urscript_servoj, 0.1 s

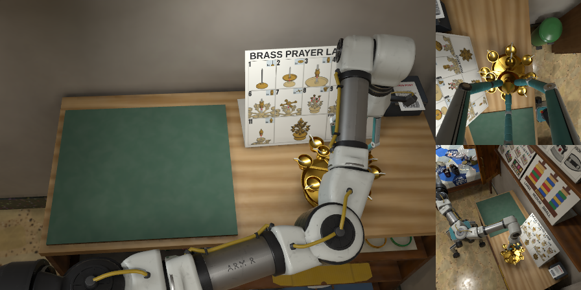R joints 81 81 -61 71 82 -107 -154, 434 -752 259, 0 0 -100, -79 62 0, 30, tips 0 -21 200, 19 11 199, -19 11 199. Torso joints 369. Base. Camera -172 -360 1183, 55 -6 -83, -7 -100 3
servoj([1.4178, 1.4151, -1.0696, 1.2360, 1.4293, -1.8621, -2.6834])
rq_move(211)
set_thumb([0.000, -0.021, 0.200])
set_index([0.019, 0.011, 0.199])
set_middle([-0.019, 0.011, 0.199])
set_torso([0.369])
set_base([0.000, 0.000, 0.0000])

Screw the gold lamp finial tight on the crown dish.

servoj([1.4175, 1.4153, -1.0696, 1.2362, 1.4294, -1.8621, -2.6813])
rq_move(225)
set_thumb([0.000, -0.014, 0.198])
set_index([0.012, 0.007, 0.198])
set_middle([-0.011, 0.007, 0.198])
